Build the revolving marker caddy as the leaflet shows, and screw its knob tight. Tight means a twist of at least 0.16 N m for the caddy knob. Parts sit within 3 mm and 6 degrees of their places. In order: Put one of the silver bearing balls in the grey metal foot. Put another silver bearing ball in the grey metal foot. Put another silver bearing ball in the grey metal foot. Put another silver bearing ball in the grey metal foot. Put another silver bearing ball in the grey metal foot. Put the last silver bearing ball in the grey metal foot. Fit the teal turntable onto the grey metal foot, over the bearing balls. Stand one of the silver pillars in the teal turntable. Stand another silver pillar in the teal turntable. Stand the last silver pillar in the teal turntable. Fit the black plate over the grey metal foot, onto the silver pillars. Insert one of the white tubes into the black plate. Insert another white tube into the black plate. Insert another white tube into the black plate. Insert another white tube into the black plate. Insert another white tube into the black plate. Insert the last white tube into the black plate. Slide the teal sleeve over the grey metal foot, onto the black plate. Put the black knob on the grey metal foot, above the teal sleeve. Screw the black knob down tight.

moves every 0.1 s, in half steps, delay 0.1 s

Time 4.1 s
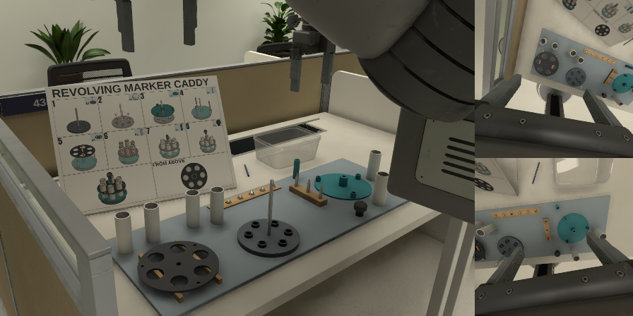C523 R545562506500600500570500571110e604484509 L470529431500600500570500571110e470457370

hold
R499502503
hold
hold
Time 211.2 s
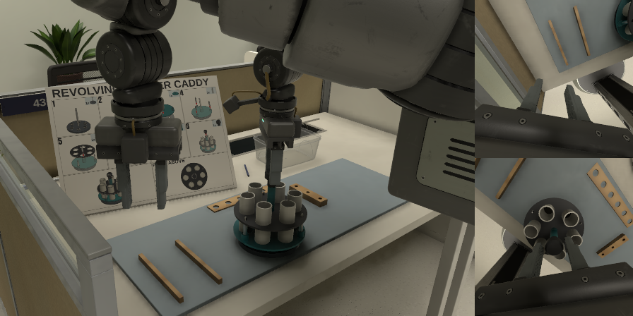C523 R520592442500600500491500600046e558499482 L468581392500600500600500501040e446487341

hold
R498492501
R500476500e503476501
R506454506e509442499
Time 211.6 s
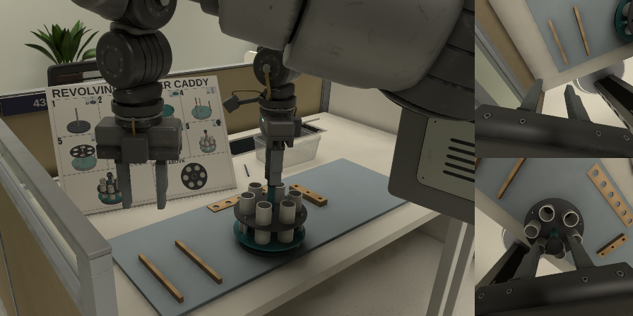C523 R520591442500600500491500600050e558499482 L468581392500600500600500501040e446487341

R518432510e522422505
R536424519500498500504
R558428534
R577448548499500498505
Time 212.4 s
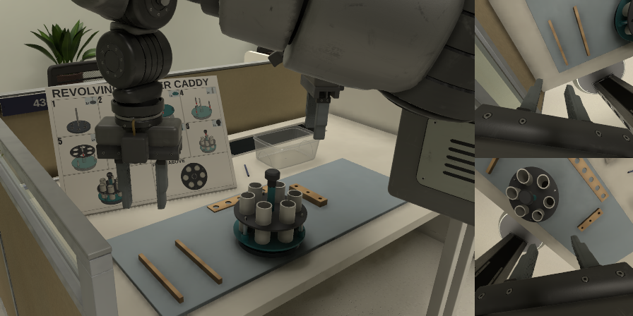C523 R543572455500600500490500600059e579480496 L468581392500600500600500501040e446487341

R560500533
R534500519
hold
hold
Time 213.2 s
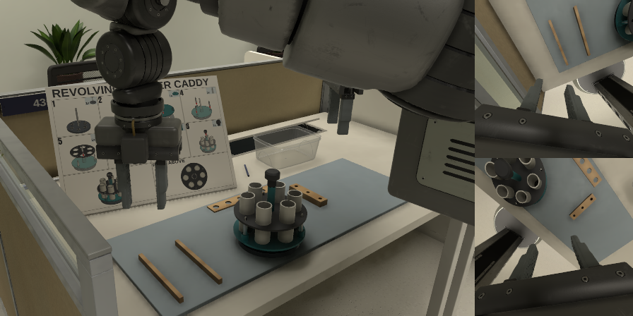C523 R553572462500600500490500600059e592480503 L468581392500600500600500501040e447487341

hold
hold
hold
hold
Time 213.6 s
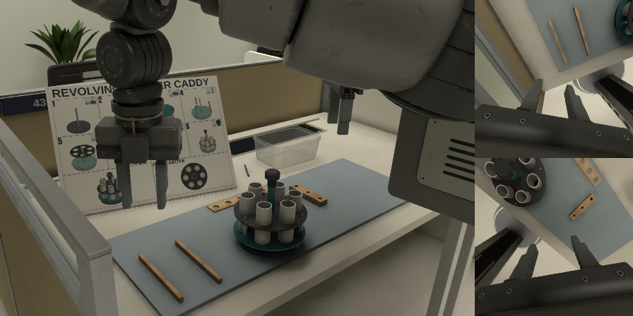C523 R553572462500600500490500600059e592480503 L468581392500600500600500501040e447487341

hold
hold
hold
hold
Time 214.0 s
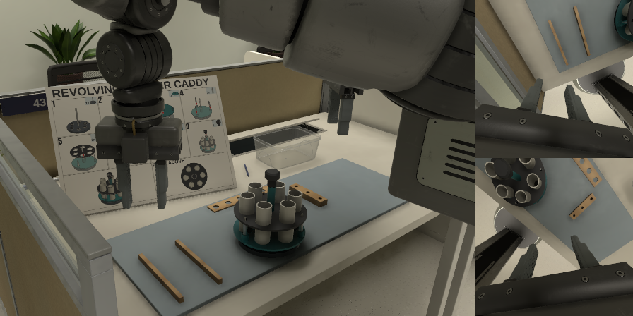C523 R553572462500600500490500600059e592480503 L468581392500600500600500501040e447487341

done
